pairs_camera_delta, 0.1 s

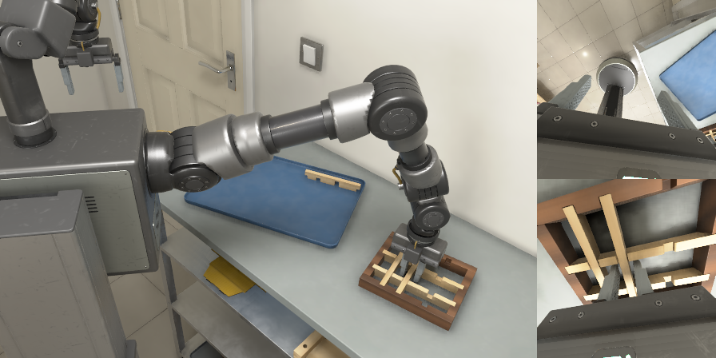R 340 224 1184, -1 78 62, 82 36 -44, 24. L -432 -228 1239, -1 78 62, 99 -8 11, 110. Base. Camera 938, 1 -78 -62

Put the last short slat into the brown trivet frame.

R: position x=+1 y=-8 z=-8 | L: position x=+0 y=+0 z=+0 | base forward=+0 left=+0 turn_left=+0.0
